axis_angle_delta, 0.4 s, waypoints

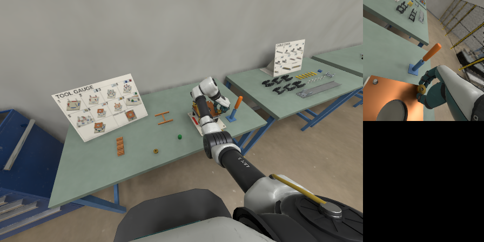R 570 -373 964, 0 0 -100, -17 -99 0, 20, tips 15 29 124, 24 64 125, 7 64 124, -10 42 56, -22 42 51. Base. Head -12 48. Camera 75 -21 1502, 64 -14 -75, -21 -98 0

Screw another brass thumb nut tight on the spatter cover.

position: 0.1 0.0 0.2; rotation: 0.03 -0.01 1.00 9.2; gripper: 0.7; index: 0.0 0.1 0.0; middle: 0.0 0.1 0.0; ring: 0.0 0.0 0.0; little: 0.1 0.0 0.1
base: 0.0 0.0 0.0
